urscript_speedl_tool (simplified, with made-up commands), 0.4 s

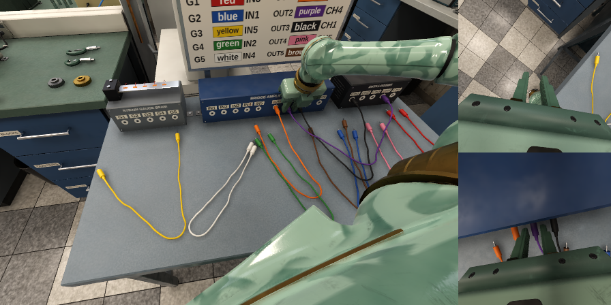R 194 419 492, -5 94 33, 99 0 15, 23. L -480 320 65, -19 94 27, 82 0 57, 23. Base. Head -35 53. Camera 472, 0 80 60, 100 0 0

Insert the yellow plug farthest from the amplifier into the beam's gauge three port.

right: speedl(in_tool([-0.017, -0.047, -0.109, 0.03, 0.00, -0.08]), a=5)
right: rq_move(203)
left: speedl(in_tool([0.000, 0.000, 0.000, 0.00, 0.00, 0.00]), a=5)
left: rq_move(202)
set_base([0.000, 0.000, 0.000])
set_head([0.00, 0.00])
